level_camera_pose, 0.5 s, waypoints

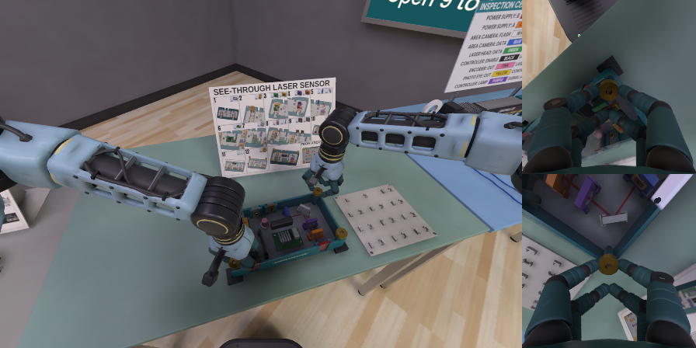R 179 476 390, 5 100 7, -79 0 61, 21, tips 18 -19 130, 19 18 130, -19 6 126, -19 -6 126. L -55 475 188, 3 100 7, -94 0 35, 21, tips 19 19 130, 19 -19 130, -19 -6 126, -19 6 126. Base. Head 0 47. Camera 549, 0 73 68, 100 0 0
R545619348505600507421500561021t500500500i500500500m500500500r500500500 L486619297503600507406500535021t500500500i500500500m500500500r500500500 B500500500 E500500

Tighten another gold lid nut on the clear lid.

R546619342507600497541500591006t500514495i500480492m500495497r500505497 L489619292508600499512500599006t500486495i500520492m500508496r500492496
